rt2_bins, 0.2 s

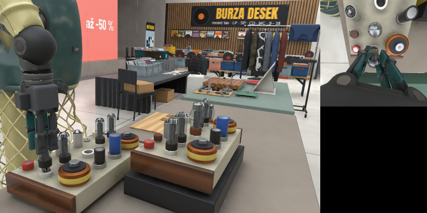R 521 -646 157, 0 0 -100, 91 -43 0, 26. Base. Camera 941 -1129 409, -25 94 -25, 96 27 4

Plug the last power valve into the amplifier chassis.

0 129 129 124 128 128 128 255 128 128 128
